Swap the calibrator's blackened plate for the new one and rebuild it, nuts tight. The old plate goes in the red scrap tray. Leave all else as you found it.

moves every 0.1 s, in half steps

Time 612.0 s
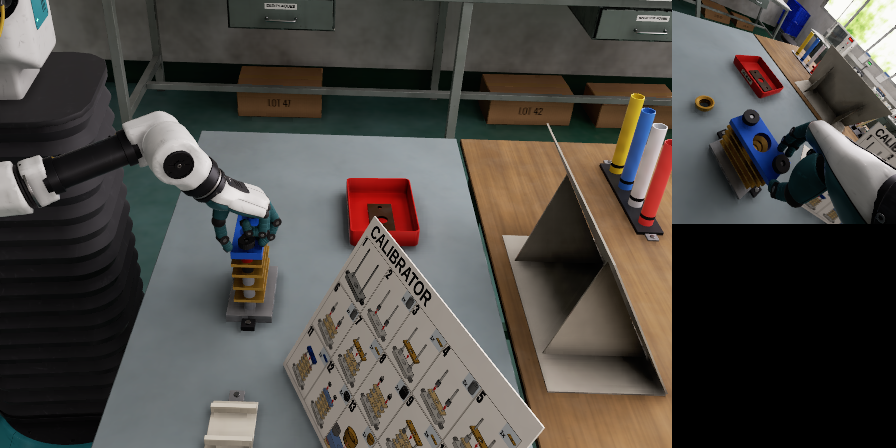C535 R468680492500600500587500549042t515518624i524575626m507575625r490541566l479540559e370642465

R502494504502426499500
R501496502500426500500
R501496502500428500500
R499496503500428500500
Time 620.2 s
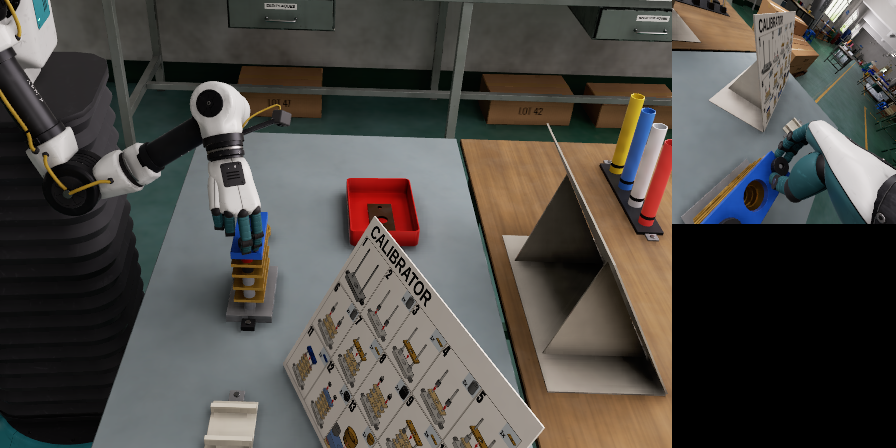C535 R469680492500600500536500407023t517526625i525563626m506565625r490543556l478541551e391672520

R496498502500430500500t497490500i500513500m500511500r500498504l500499501
R498496501500426500500i499513499m500508500r500499504l500498505
R499498503500426500500t499496500i499508500r500498507l500499504
R497496504500426500500i499501500l500499503
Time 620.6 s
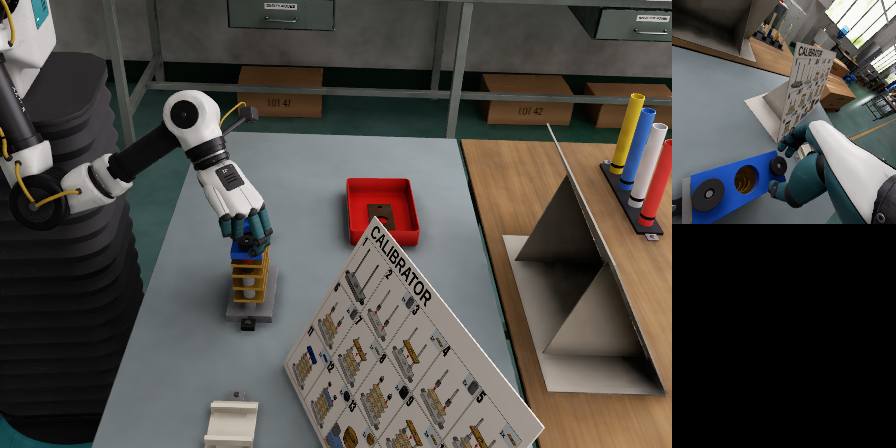C535 R469680491500600500575499433043t515517625i524576625m506575625r490541560l478540555e381672507

R498496505501424502500t500501500r500500503l500500502
R497496504501424502500r500500502
R499498503502426499500r500500502l501500502
R499498503502426499500
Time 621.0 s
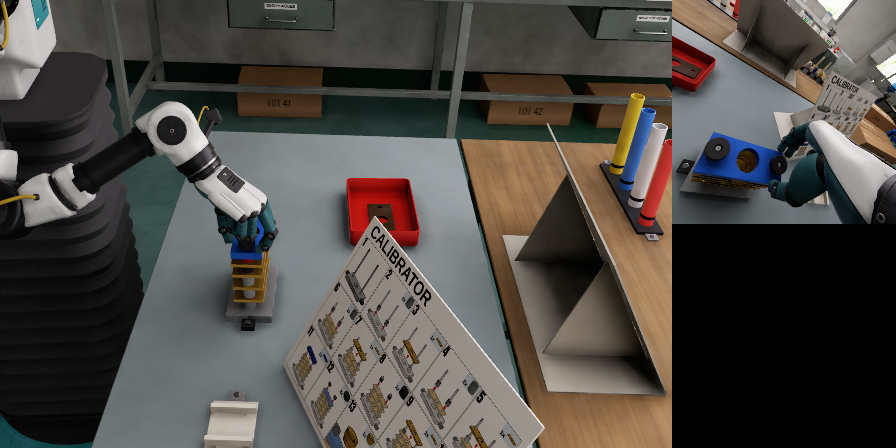C535 R469680492500600499597500477042t515518624i524575626m506575625r490541564l478540557e372663485

R500498504502426499500r500500502l500500502
R500498504502426499500l500500502
R500498504503426501500
R499496503503426501500
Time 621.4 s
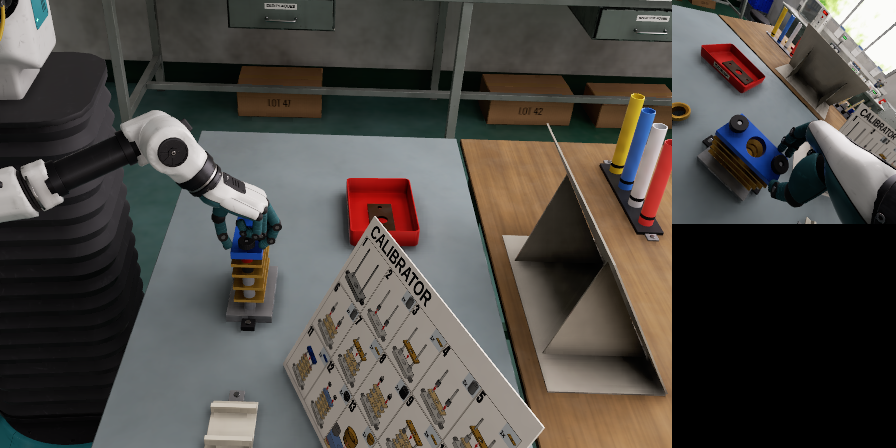C535 R468680492500600500596500526042t515518624i524575626m506575625r490541566l478539559e368646468

R501496502502426499500
R501496502502428499500
R501496502502426499500
R500496504500426500500
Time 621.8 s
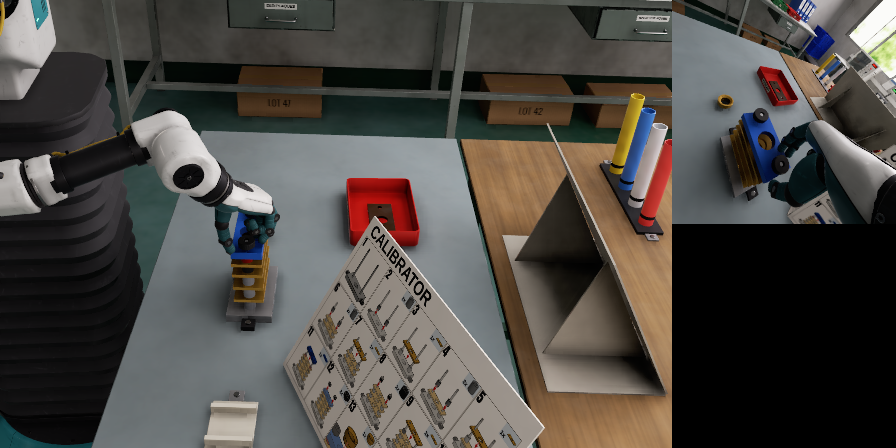C535 R468680492500600500577500564042t515518624i524575626m506575625r490541566l479539560e374642466

R500496504500426500500
R500496504500428500500
R501496502500428500500
R499496503500434500500
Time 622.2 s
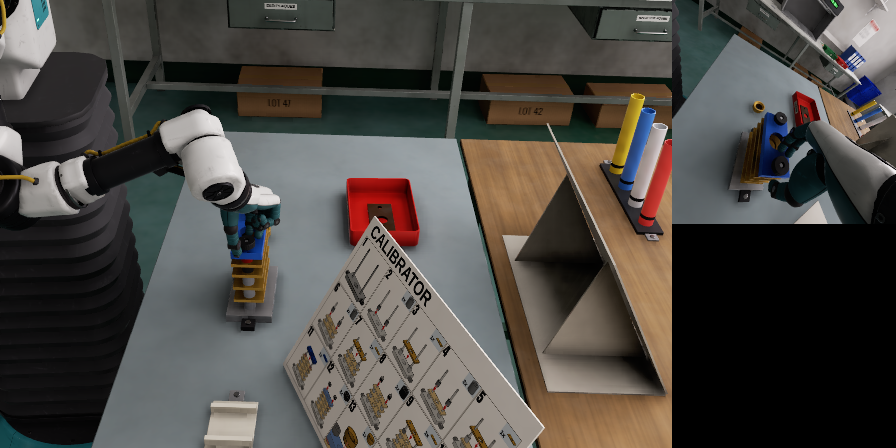C535 R469680492500600500531500595042t515518624i524575626m506575625r490541566l479539560e386646474

R499496503500444500500
R496498502500458500500
R496496502498472501500
R496496502498486501500
